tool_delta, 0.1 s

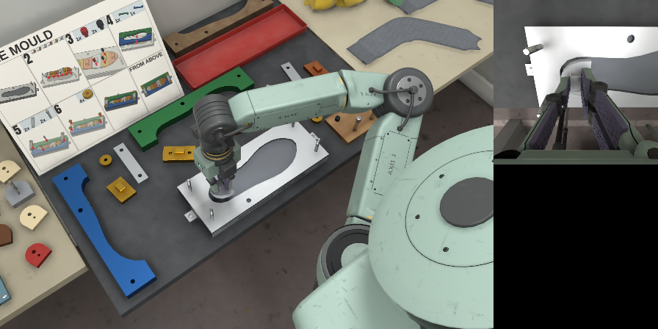R -46 959 504, 0 100 0, 80 0 60, 15. Base. Camera 1038, 1 87 50, 100 -2 0

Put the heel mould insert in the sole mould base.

R500500501500500500491 B500500500
